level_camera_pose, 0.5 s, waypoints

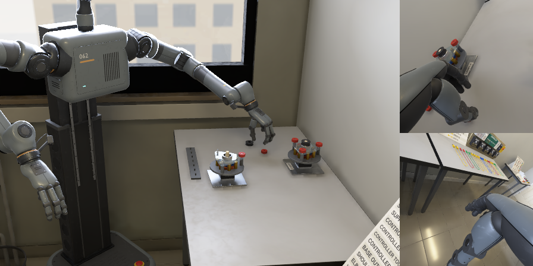R -431 725 1122, 0 100 0, 71 0 -71, 96, tips 17 -13 122, 29 106 123, 6 107 125, -18 107 121. L 271 794 1759, 0 100 -1, -83 0 55, 40, tips 17 -18 124, 26 -75 124, 6 -75 124, -13 -40 67. Base. Camera 883, 1 40 92, 100 -1 0
R392681531500600500571500429096t500500500i500500500m500500500r500500500 L568699690500600499417500555040t500500500i500500500m500500500r500500500 B500500500

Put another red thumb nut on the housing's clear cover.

L574709701500600500410500543040m500501500
